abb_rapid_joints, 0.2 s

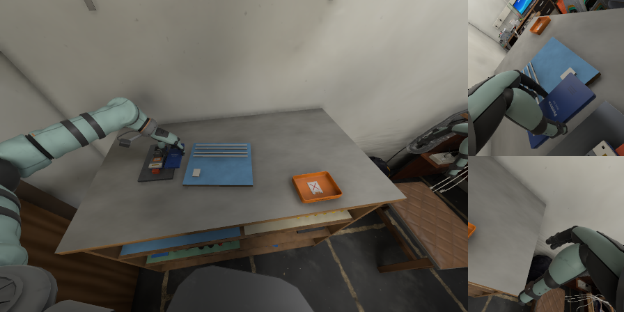R joints 56 113 -47 114 -102 58 -167, 460 -429 217, 0 0 -100, 100 0 0, 81, tips 13 -10 103, 18 89 104, 3 90 105. L joints 57 75 -52 89 140 -76 -42, 502 298 75, 0 -1 -100, -19 98 -1, 34, tips 13 -5 105, 12 -66 105, 5 -37 53. Torso joints 237. Base. Head 8 41. Camera 145 12 509, 65 11 -75, 15 -99 -2
T_ROB_R: MoveAbsJ [56.2,113.2,-47.3,114.4,-102.0,57.8,-167.1], vmax, fine, tool0;
T_ROB_R: g_MoveTo 80.6;
T_ROB_R: Set_thumb [12.6,-10.3,103.3];
T_ROB_R: Set_index [17.8,89.0,104.3];
T_ROB_R: Set_middle [3.4,89.6,105.3];
T_ROB_L: MoveAbsJ [57.3,75.4,-52.1,89.1,140.0,-75.7,-41.8], vmax, fine, tool0;
T_ROB_L: g_MoveTo 33.8;
T_ROB_L: Set_thumb [12.5,-5.5,104.7];
T_ROB_L: Set_index [12.5,-66.5,105.1];
T_ROB_L: Set_middle [5.5,-37.4,53.2];
Set_torso [236.9];
Set_base [0.0,0.0,0.0];
Set_head [8.5,41.1];

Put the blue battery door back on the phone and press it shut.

T_ROB_R: MoveAbsJ [56.2,113.2,-47.3,114.4,-102.1,57.8,-167.1], vmax, fine, tool0;
T_ROB_L: MoveAbsJ [55.8,76.6,-50.5,81.1,144.7,-81.2,-46.9], vmax, fine, tool0;
T_ROB_L: g_MoveTo 18.7;
T_ROB_L: Set_thumb [13.4,-13.9,104.7];
T_ROB_L: Set_index [13.8,-59.1,104.4];
T_ROB_L: Set_middle [5.5,-37.6,53.1];
Set_base [0.0,-0.1,0.0];
